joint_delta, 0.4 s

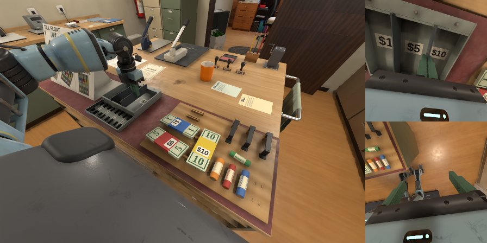R joints 25 127 36 126 137 -89 49, 322 -288 257, 0 0 -100, 0 -100 0, 110. L joints 133 72 -105 90 -85 89 18, 495 496 49, 0 0 -100, 1 -100 0, 2. Torso joints 387. Base. Head 32 49. Camera 188 41 408, 56 35 -75, 52 -85 0

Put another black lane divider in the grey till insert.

R501500500499501499500500 L491501499501497489501498 E499500
